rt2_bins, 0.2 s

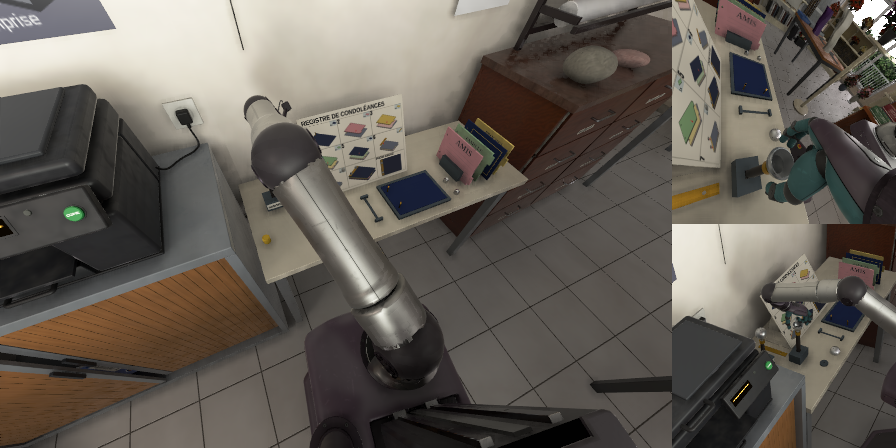R 595 73 202, 0 0 -100, -47 -88 0, 62, tips 15 8 124, 24 86 125, 6 86 125, -10 40 66, -22 39 60. Camera 13 137 776, 55 -14 -82, -24 -97 0

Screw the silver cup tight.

0 129 128 128 128 127 205 90 128 128 128 128 128 128 128 128 128 128 128 128 128 128 128
